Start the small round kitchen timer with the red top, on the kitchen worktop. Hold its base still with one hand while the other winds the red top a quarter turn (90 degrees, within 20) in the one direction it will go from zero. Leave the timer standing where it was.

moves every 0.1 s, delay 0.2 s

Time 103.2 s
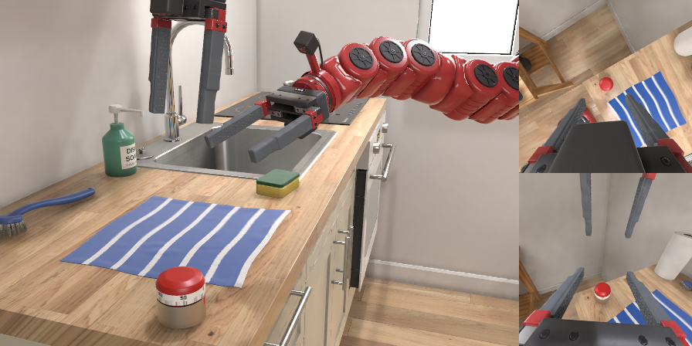C518 R490543405428531437434500575080e587532459 L477531393488599488427500568076e534469396

R502520500e497521502 L503520501e499519502
R502521500e498522502 L502521500e499520502
R502523501e498524503 L502523500e499522502
R501526501e497527502 L502526501e499525502
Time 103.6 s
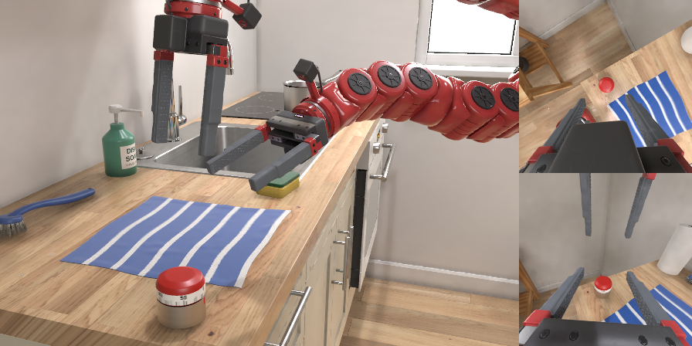C518 R490553405428531437434500575080e587543459 L477540393488599488427500568076e534480396

R501525501e497526503 L502525501e499524502
R501525501e497526502 L502525501e499524502
R502523500e498524502 L502523500e499523501
R502522501e498524502 L502522500e499522501
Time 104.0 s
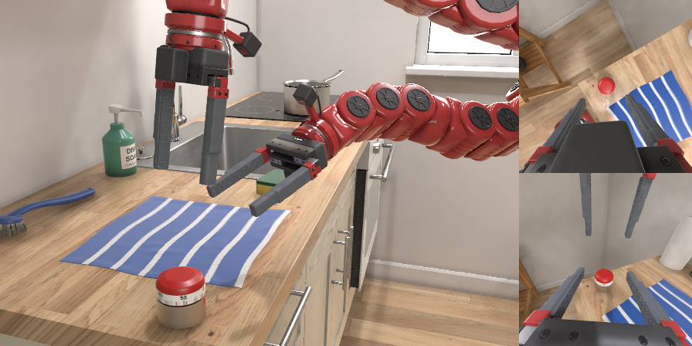C518 R490562405428531437434500575080e587552459 L477549393488599488427500568076e534488396

R502522500e498524502 L502522500e499522501
R502522501e498524502 L502523501e499522502
R501524500e498525502 L502524501e499523502
R501523501e498525502 L502524501e499523502
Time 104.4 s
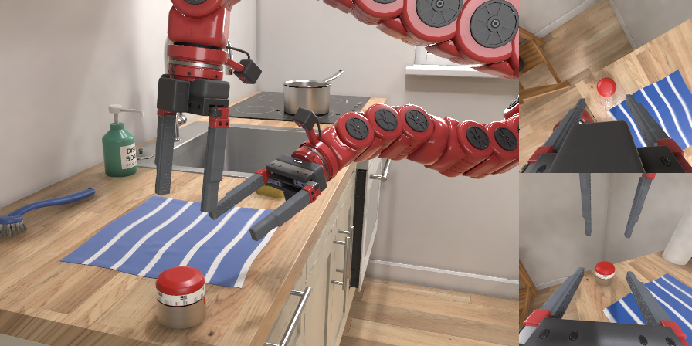C518 R490569405428531437434500575080e587558459 L477556393488599488427500568076e534495396

R501523500e497525502 L502523500e499523502
R502523500e498525502 L502523500e499523502
R502521500e498525501 L502521501e499520502
R501516501e497520501 L502516501e500515502
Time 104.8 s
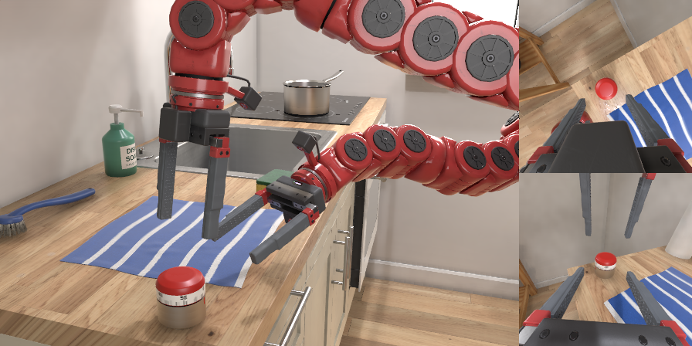C518 R490577405428531437434500575080e587566459 L477565393488599488427500568076e534503396

R501508501
L502503500
hold
hold
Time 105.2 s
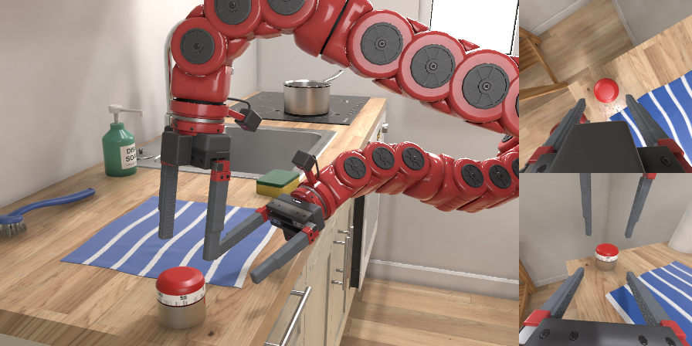C518 R490584405428531437434500575080e587574458 L477571393488599488427500568076e534509396

hold
R488503492 L500503500
R476507483e467488513 L498507500
R468513475e456480511 L497511499
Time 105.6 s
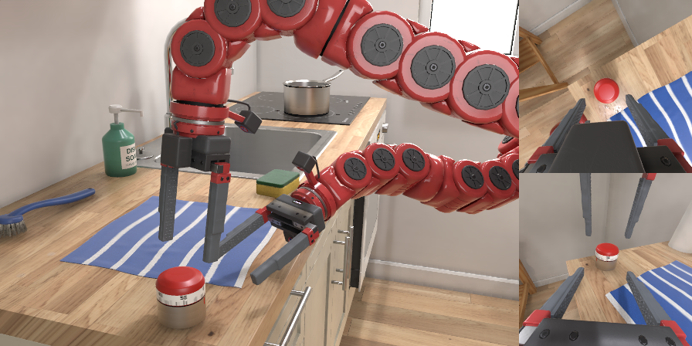C518 R489584404428531437434500575080e586573459 L477572393488599488427500568076e534509396

R466515474e455475501 L497514499
R469512478 L499516498
R474508484 L501519498
R481504489 L500518498
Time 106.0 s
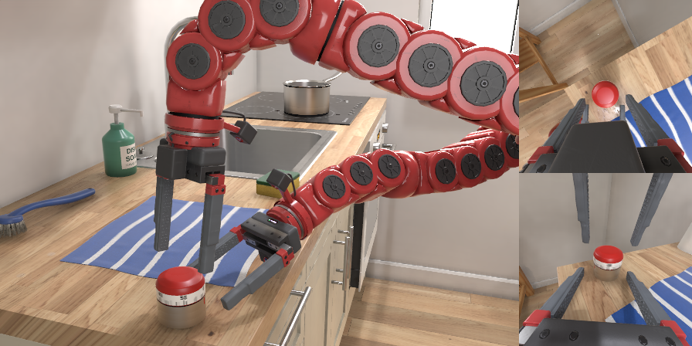C518 R478589394429531436433500574080e572566460 L475576393488599488427500568076e533511396

R487501492500501500471 L500516498
L500511499
L501507499
R501498500500501500500 L502503499
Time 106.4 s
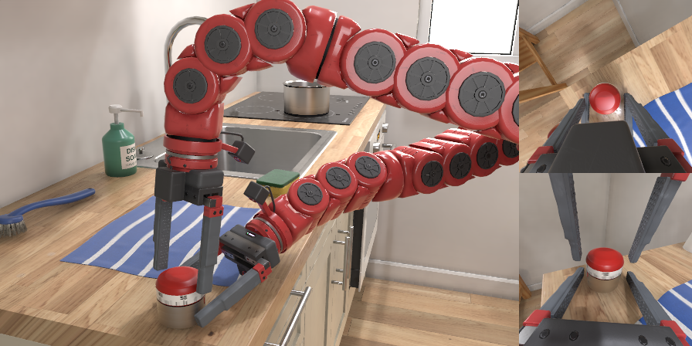C518 R472591391429531437434500575080e567564455 L474583392489599488427500568076e532514396

R502498501
hold
R503498501 L502499501500500501475
hold
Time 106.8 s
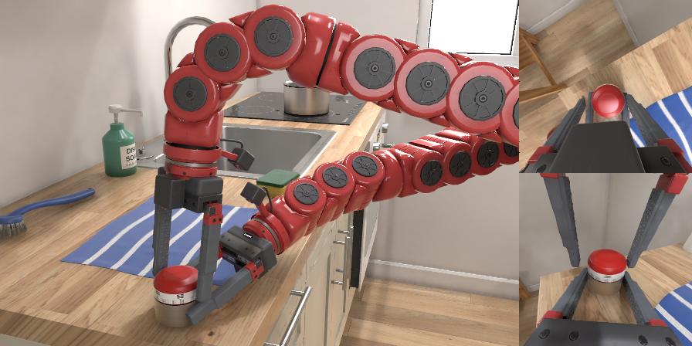C518 R472591391428531437434500575061e567563454 L474584392488599488427500568076e532515396

hold
R503498501
hold
hold
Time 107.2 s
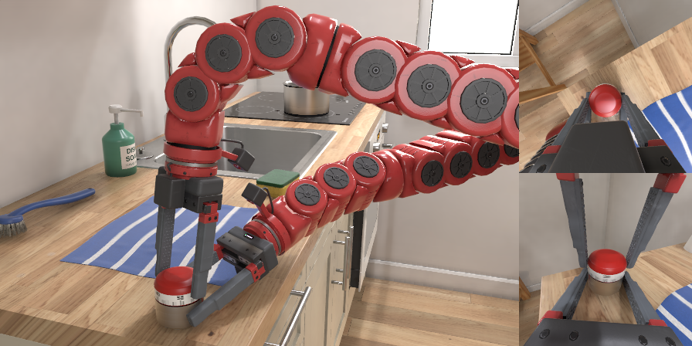C518 R472591390429531437434500575061e567563454 L474584392487598488427499568061e533516395

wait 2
L504499499499508499500
L504499499499516499500
L504499500499522499500
L504499500500524500500
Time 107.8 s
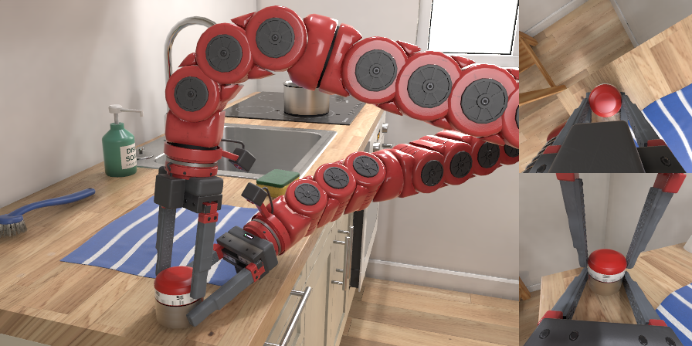C518 R472591390429531437434500575061e567563454 L474584392487598488430499571061e533516395

L504499500500524500500
L503499500500524499500
L503499500499525499500
L503499500499525499500
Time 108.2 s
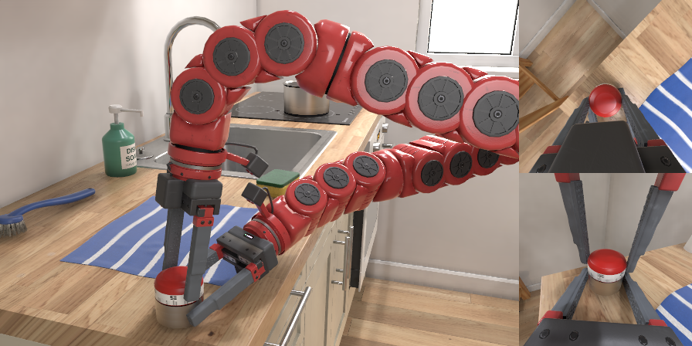C518 R472591390428531437434500575061e567563454 L474584392483598493455499589061e535518391

L503499500500525499500
L503499500500525499500
L503499500499525499500
L503499500499525500500
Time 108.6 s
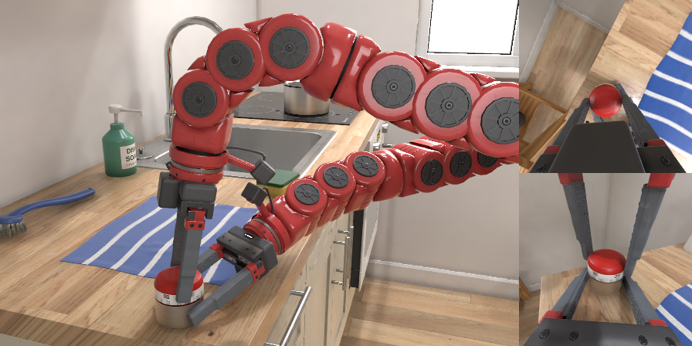C518 R472591391429531437434500575061e567563454 L474584392482598497478499598061e536519388

L503499500499525500500
L503499500500525500500
L503499500500525499500
L503499501499525499500
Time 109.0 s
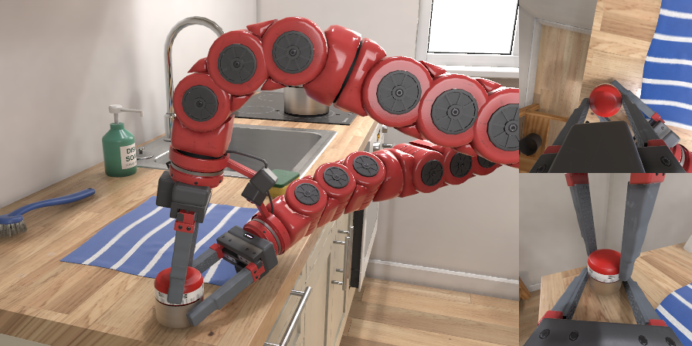C518 R472591391429531437434500575061e567563454 L474583392482598502510500599061e536520385

L503499501499524499500
L503499501499525500500
L503499501500525500500
L503499501500525500500
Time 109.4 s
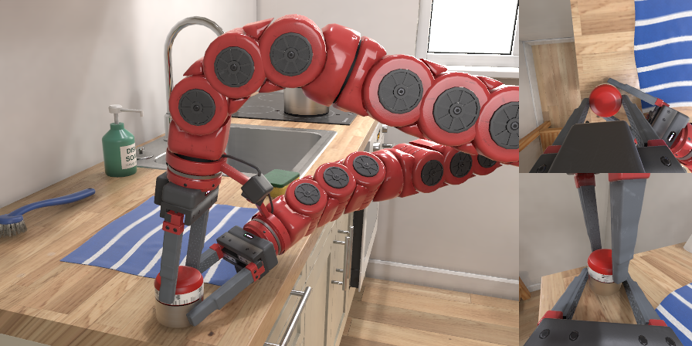C518 R472591391428531437434500575061e567563454 L474583392483598507537500593061e535519384

L503499501500525500500
L503499501500523500500
L503499501500517500500
hold
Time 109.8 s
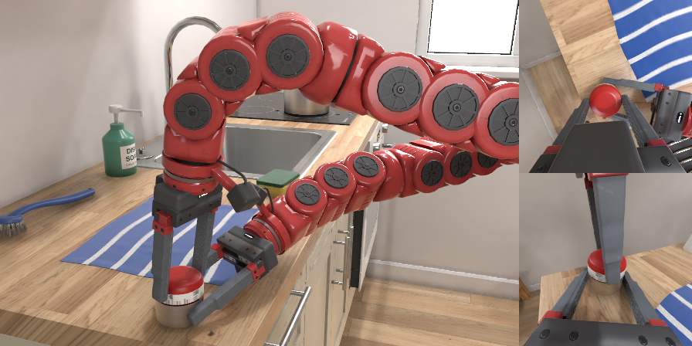C518 R472591391428531437434500575061e567563454 L474583392485598511559500581061e534518383

hold
hold
hold
R501498502500500500514 L504499501499500499514
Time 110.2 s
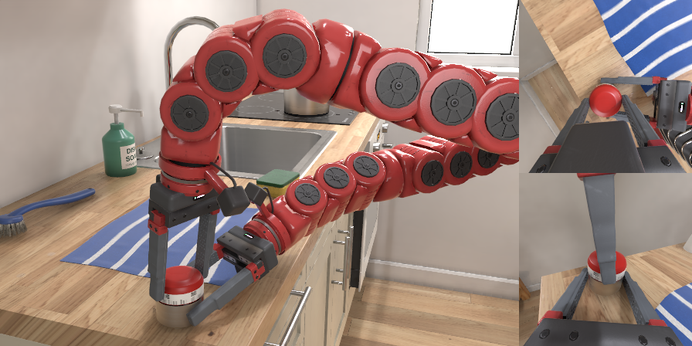C518 R472591391428531437434500575061e567563454 L474583392486598513568500573061e533517383

R501498502500500500512 L504499501499500499512
hold
hold
hold
hold
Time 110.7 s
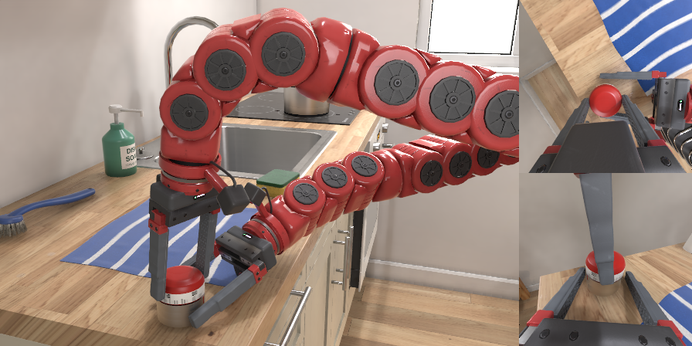C518 R472591391428531437434500575073e567563454 L475583392487598512568500573061e533517383

L502499501
hold
R504498502500500500507 L502498501500500500507
R509496505 L503492499
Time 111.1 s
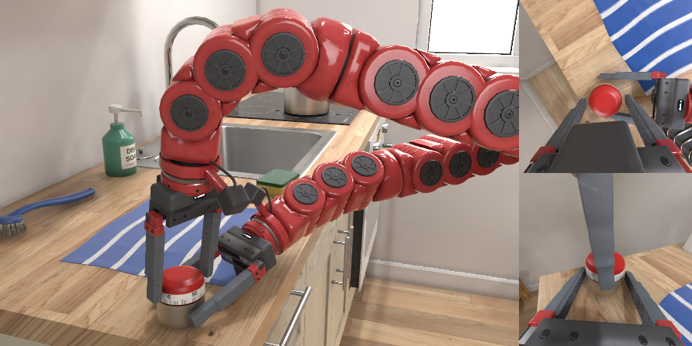C518 R472591391428531437434500575073e567563454 L475584392487598512568500573073e533517383

R515494510 L504485499
R524490518 L506475498
R530486525e529526517 L507467498
R534483529e536525512 L507459496
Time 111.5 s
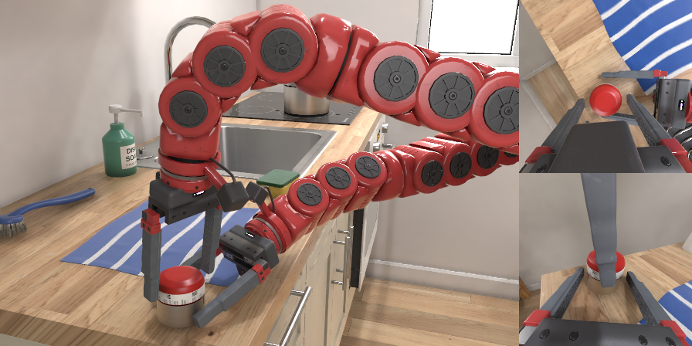C518 R473591392429531437434500575080e568565456 L475582392488599512568500573080e533515383

R534481530e535519506 L508455496e502475503
R528483525 L508460497e501478505
R521489520 L507471497e501481505
R513495512 L505484499e502481504
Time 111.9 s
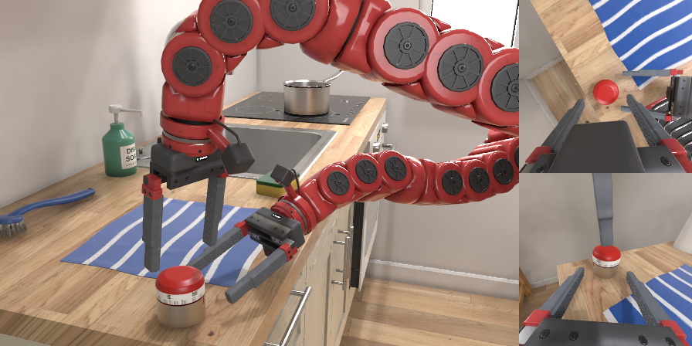C518 R485585401428531438434500576080e582575459 L477568390487598512568500574080e535507383

R506496506 Le501485504
hold
hold
R502499500500500500500 L502498501
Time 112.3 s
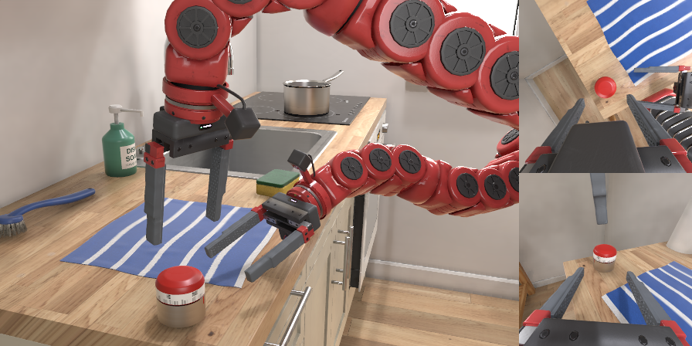C518 R488583406428531438434500575080e585576459 L477563390487598512568500573080e535502384

hold
hold
hold
hold
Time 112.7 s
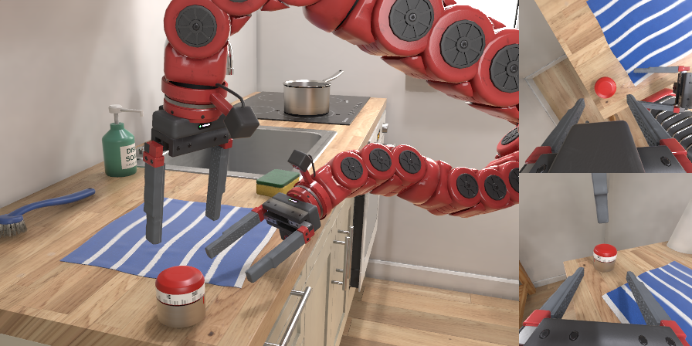C518 R489583406428531438434500575080e585576459 L477562390488598512568500573080e535501384

hold
hold
hold
hold
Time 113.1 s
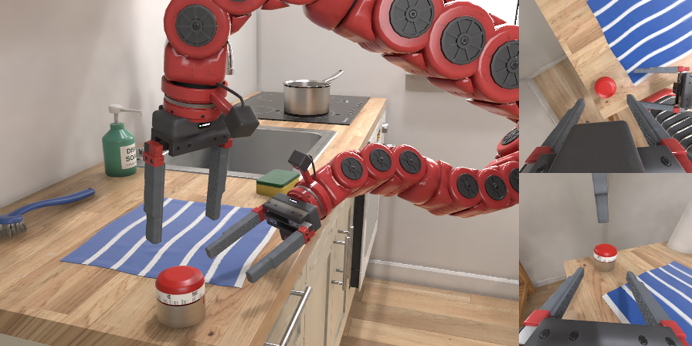C518 R489584406428531438434500575080e585576458 L477562390488599512568500573080e535501384

hold
hold
hold
hold
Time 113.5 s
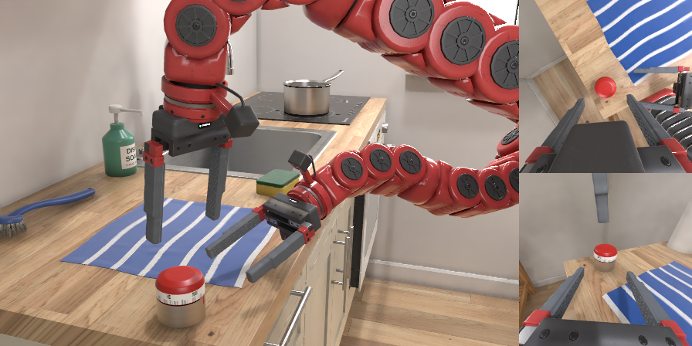C518 R489583406428531438434500575080e585576458 L477562390488599512568500573080e535501384

hold
hold
hold
hold
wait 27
done
